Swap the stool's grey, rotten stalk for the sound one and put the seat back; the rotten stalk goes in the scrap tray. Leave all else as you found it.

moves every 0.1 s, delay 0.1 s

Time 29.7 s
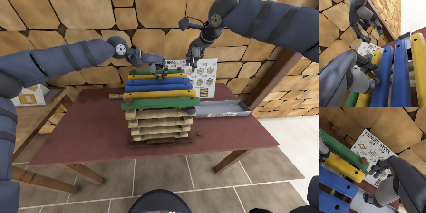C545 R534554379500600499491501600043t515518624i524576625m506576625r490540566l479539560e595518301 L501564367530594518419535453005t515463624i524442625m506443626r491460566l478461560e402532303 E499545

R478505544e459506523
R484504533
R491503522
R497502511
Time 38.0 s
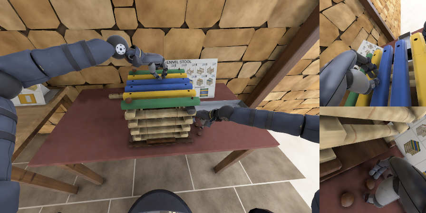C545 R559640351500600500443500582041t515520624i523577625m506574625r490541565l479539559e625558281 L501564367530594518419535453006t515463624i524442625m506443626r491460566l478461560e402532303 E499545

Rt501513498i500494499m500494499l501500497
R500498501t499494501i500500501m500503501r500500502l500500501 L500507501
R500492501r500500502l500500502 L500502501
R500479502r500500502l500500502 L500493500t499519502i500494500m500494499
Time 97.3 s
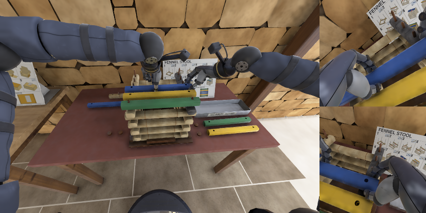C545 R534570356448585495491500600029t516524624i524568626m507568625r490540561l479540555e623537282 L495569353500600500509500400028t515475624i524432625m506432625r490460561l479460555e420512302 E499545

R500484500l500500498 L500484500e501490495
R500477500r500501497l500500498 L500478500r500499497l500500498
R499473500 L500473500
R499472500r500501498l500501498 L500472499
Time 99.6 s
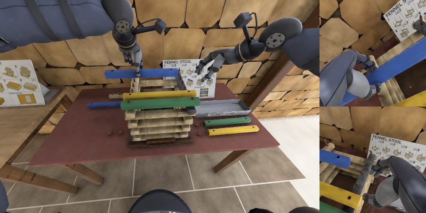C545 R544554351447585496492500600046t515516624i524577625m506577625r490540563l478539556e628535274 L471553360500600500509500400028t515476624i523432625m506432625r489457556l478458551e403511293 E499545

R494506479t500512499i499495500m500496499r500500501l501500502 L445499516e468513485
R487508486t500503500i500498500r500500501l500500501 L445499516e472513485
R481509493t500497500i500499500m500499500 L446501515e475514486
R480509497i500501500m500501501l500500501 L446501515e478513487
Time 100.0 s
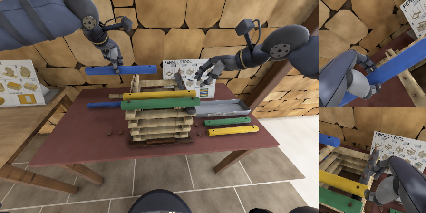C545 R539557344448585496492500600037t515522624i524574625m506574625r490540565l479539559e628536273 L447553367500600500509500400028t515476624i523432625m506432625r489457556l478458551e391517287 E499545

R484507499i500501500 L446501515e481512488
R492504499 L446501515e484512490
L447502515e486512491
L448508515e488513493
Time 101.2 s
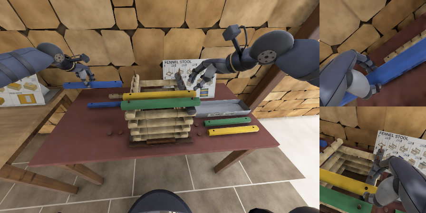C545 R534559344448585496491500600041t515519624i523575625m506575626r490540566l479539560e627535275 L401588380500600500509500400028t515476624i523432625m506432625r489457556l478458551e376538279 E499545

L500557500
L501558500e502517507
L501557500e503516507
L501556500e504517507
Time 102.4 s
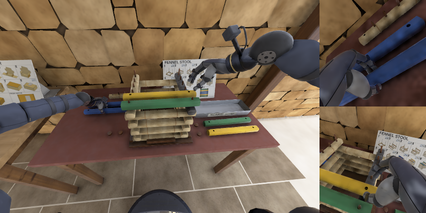C545 R534559344448585496491500600041t515519624i523575625m506575626r490540566l479539560e627535276 L401637380500600500509500400031t514477624i524431625m506431625r489457556l478458551e380556286 E499545

Lt500503500i499496500m500497500
Lt500503500i500496500m500496500
Lt500504500i500496500m500495500r500502504l501502503
Lt501502500r500501503l500501503
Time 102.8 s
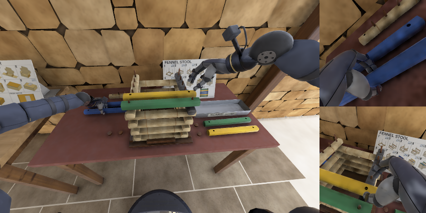C545 R534559344448585496491500600041t515519624i523575625m506575626r490540566l479539560e627535275 L401637380500600500509500400039t514481624i523427626m506427625r489457557l478459552e380556286 E499545

Lr500502507l500501504
Lr500500504
L500500500r500500504
L500494500r500500502l501500502
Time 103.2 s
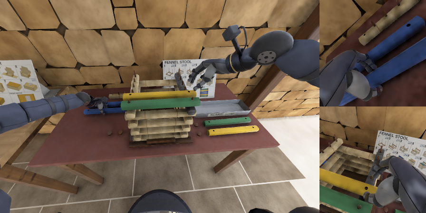C545 R534559344448585496491500600041t515519624i523575625m506575626r490540566l479539560e627535275 L401637380500600500509500400041t515482624i523425626m506425625r490459563l478460556e380556286 E499545

L500485500r500500502
L500471500r500500502e495485496
L500459499l500500501e495480494
L501450499r500501501e494478491
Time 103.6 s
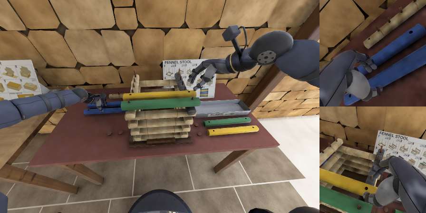C545 R534559344448585496491500600041t515519624i523575625m506575626r490540566l479539560e627535275 L401625380500600500509500400041t515482624i523425626m506425625r490459565l478460558e378551283 E499545

L501447500l500501501
L500446500
L500447500
L501447500l501500501
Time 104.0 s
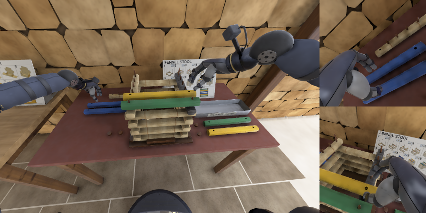C545 R534559344448585496491500600041t515519624i523575625m506575626r490540566l479539560e627535275 L401602380500600501509501400041t515482624i523425626m506425625r490460566l478461559e376543280 E499545

L503446499e502480498
L507447497l501500501e504478500
L512448496e505479500
L519451492
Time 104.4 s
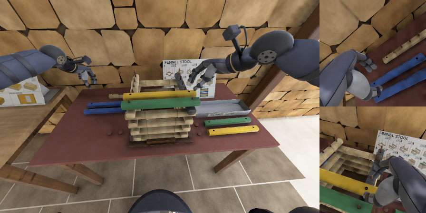C545 R534559344448585495491500600041t515519624i523575625m506575626r490540566l479539560e627535276 L404578379500600500509500400041t515482624i523425626m506425625r490460566l479461559e377534279 E499545

L525454489
L531461486
L538468484
L544476482e510481503
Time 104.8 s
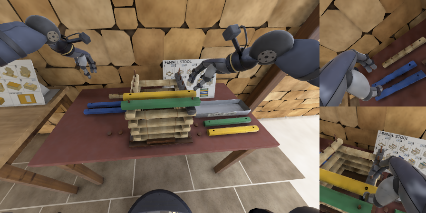C545 R534559344448585496491500600041t515519624i523575625m506575626r490540566l479539560e627535276 L417560373500600501509501400041t515482624i523425626m506425625r490460566l479461560e380527279 E499545

L547483480e511481504
L549490479e512485506
L550495479e513487508
L550498479e516487510
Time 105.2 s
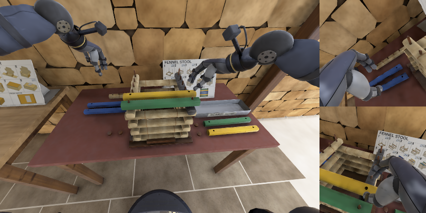C545 R534559344448585495491500600041t515519624i523575625m506575626r490540566l479539560e627535276 L438555364500600501509501400041t515482624i523425626m506425625r490460566l479461560e385520282 E499545

L550500479e518487512
L551501479e521486513
L551501478e524484513
L551501478e527484513
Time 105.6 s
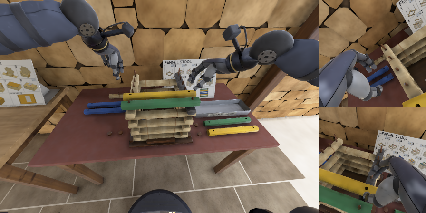C545 R534559344448585496491500600041t515519624i523575625m506575626r490540566l479539560e627535276 L460555355500600501509501400041t515482624i523425626m506425625r490460566l479461560e394514287 E499545

L551501479e531485514
L551501479e534485514
L550501479e536486513
L548502480e536487512
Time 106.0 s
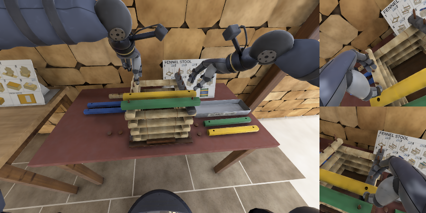C545 R534559344448585496491500600041t515519624i523575625m506575626r490540566l479539560e627535275 L482555346500600500509500400041t515482624i523425626m506425625r490460566l479461560e408507293 E499545

L543504482e534490510
L529508488
L514511495
L504508499
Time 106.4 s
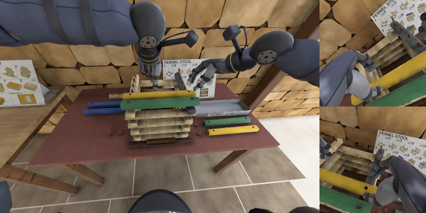C545 R534559344448585496491500600041t515519624i523575625m506575626r490540566l479539560e627535276 L496557341500600500509500400041t515482624i523425626m506425625r490460566l479461560e419504297 E499545

hold
hold
hold
R500507500 L500506499
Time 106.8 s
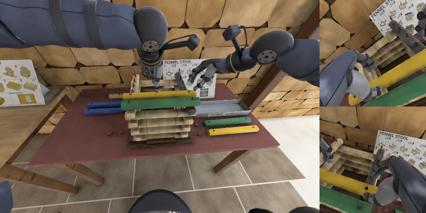C545 R534559344448585496491500600041t515519624i523575625m506575626r490540566l479539560e627535276 L496558341500600500509500400041t515482624i523425626m506425625r490460566l479461560e419505297 E499545

R500514500 L499514500
R500521500e503504497 L498521500
R500524499 L499525500
R500521499 L500521500
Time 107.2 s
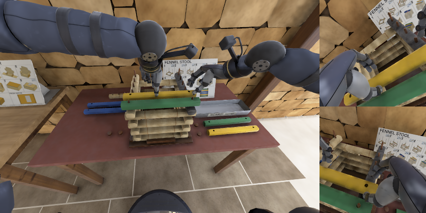C545 R534566344448585496491500600041t515519624i523575625m506575626r490540566l479539560e628537275 L496566340500600500509500400041t515482624i523425626m506425625r490460566l479461560e419508299 E499545

R500515500t500504500i500496500m500495500 L500514500t500496500i500504500m500504500
R500509499t499511501i500488500m500487500 L500509499t500489500i500512500m500512500
R500505499i500488500m500487500 L500505499t500489500i500512500m500512500
Rt499499500i500493500m500496499 Lt500503500i501507500m500509500
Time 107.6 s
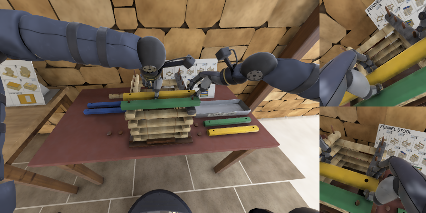C545 R535570344447585496491500600030t516524626i524568626m507568627r490540566l479539560e628538275 L496570341500600500509500400030t515477625i524432626m506432626r490460566l479461560e419509300 E499545

Rt500509497i499497498m500496497r500500499l500500499 Lt501492498i500503498m500502498r500500499l500500499
Rt501518494i499495497m499494496r500500497l500500497 Lt501482495i499506497m500505496r500500497l500500497
Rt502524492i499492497m499491496l501500497 Lt502474492i498509496m500508495
Rt502523493i499490497r500500497 Lt502476493r500500497l501500497
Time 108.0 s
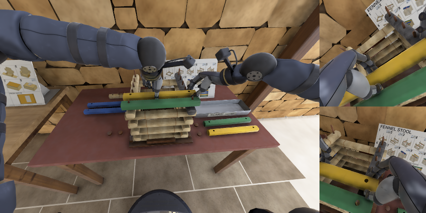C545 R535570344448585495491500600029t516525624i524569625m506569625r490540563l479539557e628538275 L496570340500600500509500400029t515475624i524432625m506431625r490460563l479461557e419509300 E499545

Rt502523493i498488497m500487496r500500497l501501497 Li498512497m499511496r500500497
R500497500 L500497500l501499498
R500492500r500500497l500500498 L500492500r500500497l500500498
R499484500i499488497r500500497l500500498 L499484500e499491494
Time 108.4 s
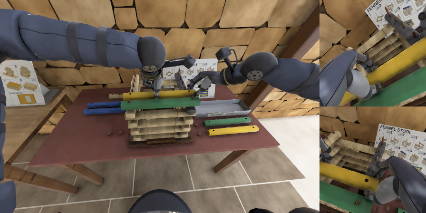C545 R535569344448585495491500600028t516525624i523569625m507568626r490540560l479540554e628538275 L496568340500600500509500400028t515475624i523432625m506431625r490460560l479460555e419509299 E499545

R499478500 L499478500r500499497l500500498e499489492
R500473500 L499473500e499489492
R501473500r499501498l500501499 L500472500e500490493
R501479500 L500478500r500499498l500499498
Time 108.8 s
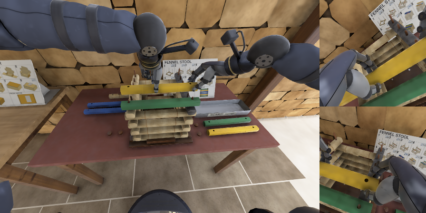C545 R534558344448585496491500600029t516525624i524569625m507568626r490540558l479540552e627534275 L496557341500600500509500400028t515475624i523432625m506431625r490459558l479460553e419504296 E499545

R500487500 L500487500
R500494500r500502499l500501499 L500495500
R500499500 Lr500498499l500499500
hold
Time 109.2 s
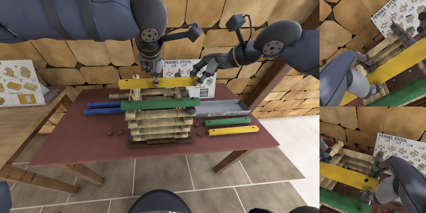C545 R534554344448585496491500600029t516525624i524569625m507568626r490543556l478541551e626533276 L496554341500600500509500400028t515475624i523432625m506431625r490457556l478458551e419503296 E499545

hold
R501501500t501518495i499491498m499491497
Rt500506499i500497500m500497499
R501501500t500499500i500501500m500501500
R503501500t500498500i500502500m500502500 L498501500
R508500500t500497500i500503500m500503500 L492501502
R513500500t500496500i500504500m500504500 L484500504
